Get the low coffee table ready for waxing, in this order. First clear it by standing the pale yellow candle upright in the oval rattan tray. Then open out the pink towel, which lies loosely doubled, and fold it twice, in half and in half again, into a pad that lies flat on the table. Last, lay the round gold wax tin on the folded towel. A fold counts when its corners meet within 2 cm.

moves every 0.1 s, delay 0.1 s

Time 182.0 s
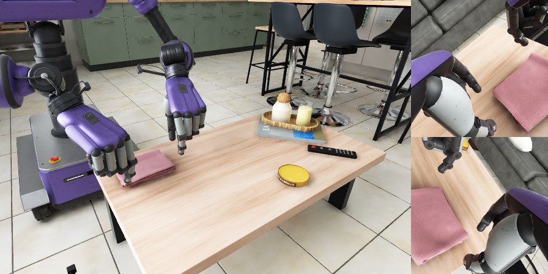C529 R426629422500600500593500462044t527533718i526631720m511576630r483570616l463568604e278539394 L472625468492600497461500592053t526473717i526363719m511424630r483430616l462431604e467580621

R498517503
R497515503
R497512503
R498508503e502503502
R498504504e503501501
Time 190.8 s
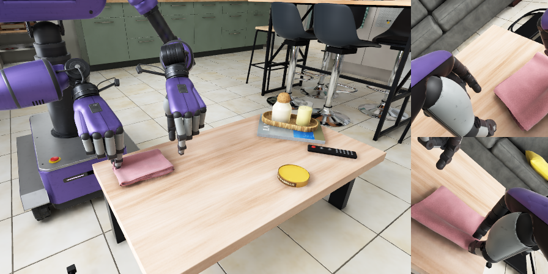C529 R417633450503600495560494420000t527565718i529596721m512577613r483572601l462572591e289563417 L472624468492600497461500592053t526473717i526363719m511424630r483430616l462431604e467580621

R498492503m500502497r500503498e501499499
R498494504r499503499e501500500
R497497505r499502499e500501501
R497500505e499501502
R497502505e499502502
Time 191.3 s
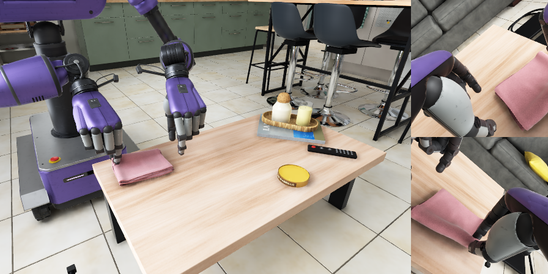C529 R416630452503600495560494420000t527565718i529596721m512579609r482575598l461573589e290563417 L472625468492600497461500592053t526473717i526363719m511424630r483430616l462431604e467580621

R498505504e499502502
R499507502e498502502
R500507501e498502501
R499506501e498502501
R499503501e498501500
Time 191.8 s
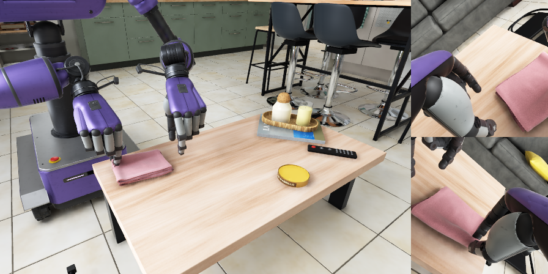C529 R415633453503600495560494420000t527565718i529596721m512579609r482575598l461573589e289564418 L472624468492600497461500592053t526473717i526363719m511424630r483430616l462431604e467580621

hold
hold
hold
hold
R499499502t500513496i502487496m500499502r500500501l500500501 L508497498500501500500t500502500i500498500
R498499503t499495499i499506499m500496506r500496505l502498506 L517495496
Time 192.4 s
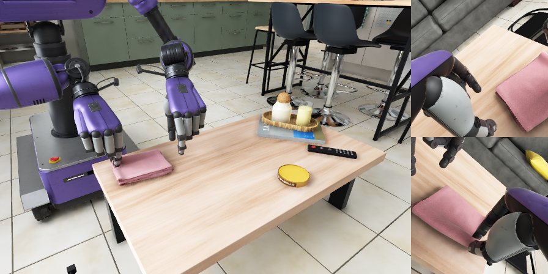C529 R415634453503600495560494420000t527565718i529596721m512579609r482575598l461573589e289564418 L472625468492600497461500592053t526473717i526363719m511424630r483430616l462431604e467580621

R498499504t499475500i498524500m499499511r500499509l502496512 L528492493500502500500
R498499504t500472500i498531499m499499511r500498509l501498507 L534491492500503499500
R498498504t500475500l500499503 L541489490500503499500
R497496504t500489499i499513499m500500504r500500503l500500503 L544489489500502499500
R497494505m500500504r500500504 L547488489499502499500
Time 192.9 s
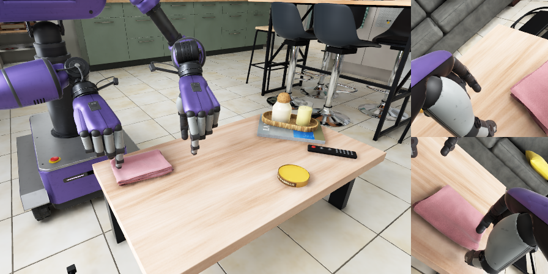C529 R414634455503600495560494420037t527537718i527626720m511576623r483572609l462570599e289565419 L487621464493600498465499594056t526475717i526361719m511424630r483430616l462431604e477575616

R496493505i500502500m500500504l501500503 L547488489499502499500
R496490505m500500504r500500503l501500502 L547489489499502498500
R496486505m500500503r500499503l501499502e503497497 L547491489498502498500
R496479504m500500503e504494495 L546493489498503498500
R495472501500500500500r500499502e503493493 L547495489498502497500
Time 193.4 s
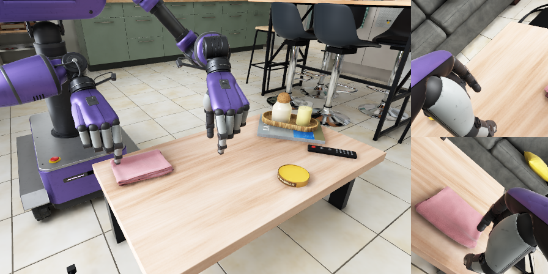C529 R412629457504600495560494420044t527533717i527631720m511576629r483571614l462569604e289565419 L511617457493600500471498596056t526475717i526361719m511424630r483430616l462431604e489566608

R489464494500500499500e495490487 L547496488498502497500
R480460487499501499500e485488482 L547499489498502497500
R472464476499501497500e469486477 L547501488498502497500
R466472469499501495500e455486474 L546503489498502497500
R462479464499501495500e444485474 L546506489498501497500
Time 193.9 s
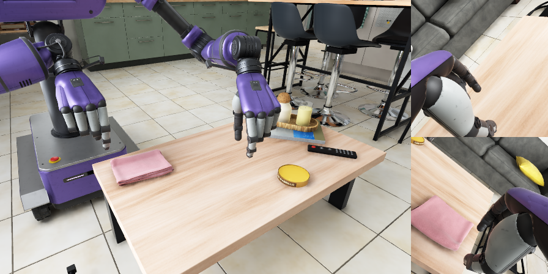C529 R405611452508599494559490420044t527533717i527631720m511576630r483570616l463568604e283559412 L536616450495600501477498597056t526475717i526361719m511424630r483430616l462431604e498559597

R461481463499501495500e440483477 L546507489498501497500
R461480463498502494500e438480479 L546506489498502496500
R461482463498502494500e438478482 L545507489498502495500
R464483465498501495500e439476486 L540509490
R466483467498501495500e443475490 L536507492497500496500
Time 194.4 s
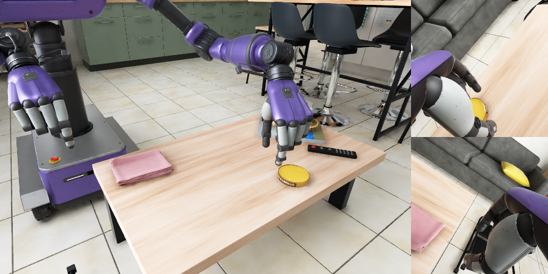C529 R385601433520597491556481419044t527533717i527631720m511576630r483570616l463568604e251550400 L561621444496600502484497599056t526475717i526361719m511424630r483430616l462431604e503552581

R471485472498502496500e451477494 L531504493497501495500
R475489477498502497500e461480496 L525504494
R482492483499501497500 L519503496499500496500
R487494488 L513503498
R493496494499501499500 L506501498
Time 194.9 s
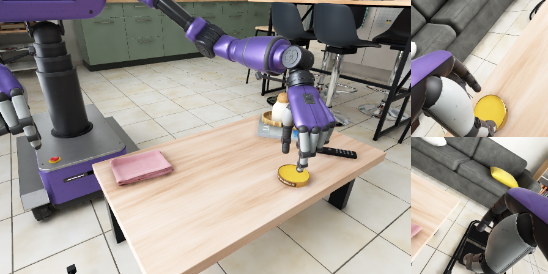C529 R372594419528595489553475419044t527533717i527631720m511576630r483570616l463568604e225539398 L576624440497600501486499599056t526475717i526361719m511424630r483430616l462431604e505546569

hold
hold
R500500500 L499499501499500498500
L499499501
hold
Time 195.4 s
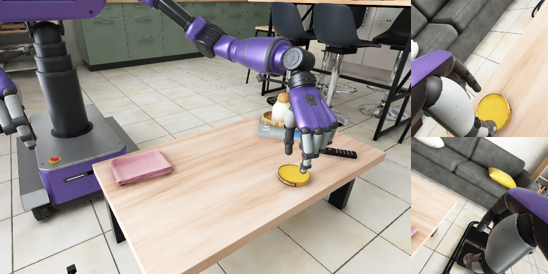C529 R370593418529595488552473419044t527533717i527631720m511576630r483570616l463568604e222538398 L578624439500600500486500599056t526475717i526361719m511424630r483430616l462431604e505546569

L500499501
L501499501
L501498501
hold
hold
